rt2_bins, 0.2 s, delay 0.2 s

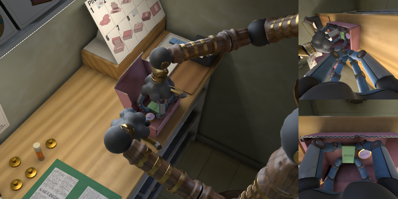R 604 -92 820, 0 0 -100, 69 73 0, 63, tips 0 -42 178, 41 2 177, 2 40 177, -40 -3 177. L 583 87 934, 21 -71 -67, -64 41 -64, 0, tips 0 7 179, 9 -2 180, 0 -11 179, -10 -2 180. Base. Camera 171 737 1983, 32 -56 -77, -85 -53 4

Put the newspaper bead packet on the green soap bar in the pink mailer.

0 127 129 143 128 128 128 171 128 128 128 128 128 128 128 128 128 128 128 128 128 128 128 128 128 128 255 128 128 128 128 128 128 128 128 128 128 128 128 128 128 128
